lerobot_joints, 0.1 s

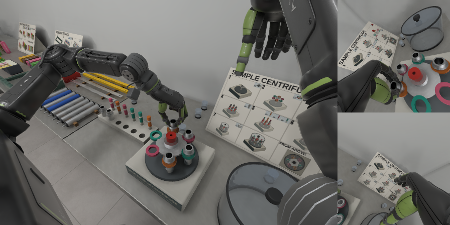R joints 131 34 -84 70 -89 99 -144, 521 -212 421, 0 0 -100, 100 0 0, 96, tips 15 -12 123, 21 106 124, 4 106 125, -13 107 122, -28 104 102. L joints 111 26 -95 100 93 -55 25, 477 -31 174, 2 -3 -100, -60 80 -4, 16, tips 14 -29 124, 23 -58 125, 6 -62 125, -10 -43 56, -22 -42 51. Torso joints 329. Base. Camera 164 -307 550, 57 54 -62, 67 -74 -3
{"right_j1.pos": 131.3, "right_j2.pos": 34.1, "right_j3.pos": -84.3, "right_j4.pos": 70.0, "right_j5.pos": -89.4, "right_j6.pos": 98.8, "right_j7.pos": -144.0, "right_grip.pos": 100, "right_thumb_x.pos": 14.9, "right_thumb_y.pos": -12.0, "right_thumb_z.pos": 123.1, "right_index_x.pos": 21.1, "right_index_y.pos": 105.6, "right_index_z.pos": 124.2, "right_middle_x.pos": 3.9, "right_middle_y.pos": 106.2, "right_middle_z.pos": 125.3, "right_ring_x.pos": -12.5, "right_ring_y.pos": 106.7, "right_ring_z.pos": 121.6, "right_little_x.pos": -28.2, "right_little_y.pos": 104.4, "right_little_z.pos": 102.2, "left_j1.pos": 110.6, "left_j2.pos": 26.5, "left_j3.pos": -94.9, "left_j4.pos": 100.0, "left_j5.pos": 93.4, "left_j6.pos": -54.5, "left_j7.pos": 24.8, "left_grip.pos": 17, "left_thumb_x.pos": 14.1, "left_thumb_y.pos": -29.4, "left_thumb_z.pos": 124.1, "left_index_x.pos": 22.8, "left_index_y.pos": -58.4, "left_index_z.pos": 124.8, "left_middle_x.pos": 5.8, "left_middle_y.pos": -62.1, "left_middle_z.pos": 124.9, "left_ring_x.pos": -9.9, "left_ring_y.pos": -42.8, "left_ring_z.pos": 56.1, "left_little_x.pos": -22.0, "left_little_y.pos": -41.6, "left_little_z.pos": 50.8, "t1.pos": 329.0, "forward.pos": 0.0, "left.pos": 0.0, "turn_left.pos": 0.0}

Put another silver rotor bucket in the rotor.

{"right_j1.pos": 131.3, "right_j2.pos": 34.1, "right_j3.pos": -84.3, "right_j4.pos": 70.0, "right_j5.pos": -89.4, "right_j6.pos": 98.8, "right_j7.pos": -143.9, "right_grip.pos": 100, "right_thumb_x.pos": 14.9, "right_thumb_y.pos": -11.9, "right_thumb_z.pos": 123.1, "right_index_x.pos": 21.1, "right_index_y.pos": 105.6, "right_index_z.pos": 124.2, "right_middle_x.pos": 3.9, "right_middle_y.pos": 106.2, "right_middle_z.pos": 125.3, "right_ring_x.pos": -12.6, "right_ring_y.pos": 106.7, "right_ring_z.pos": 121.6, "right_little_x.pos": -28.2, "right_little_y.pos": 104.3, "right_little_z.pos": 102.2, "left_j1.pos": 109.7, "left_j2.pos": 26.7, "left_j3.pos": -95.4, "left_j4.pos": 100.8, "left_j5.pos": 92.0, "left_j6.pos": -53.7, "left_j7.pos": 25.6, "left_grip.pos": 1, "left_thumb_x.pos": 14.5, "left_thumb_y.pos": -48.6, "left_thumb_z.pos": 118.1, "left_index_x.pos": 22.3, "left_index_y.pos": -51.0, "left_index_z.pos": 122.4, "left_middle_x.pos": 5.5, "left_middle_y.pos": -50.1, "left_middle_z.pos": 119.6, "left_ring_x.pos": -10.1, "left_ring_y.pos": -42.6, "left_ring_z.pos": 56.0, "left_little_x.pos": -21.7, "left_little_y.pos": -41.5, "left_little_z.pos": 50.7, "t1.pos": 329.3, "forward.pos": -0.1, "left.pos": 0.0, "turn_left.pos": 0.0}
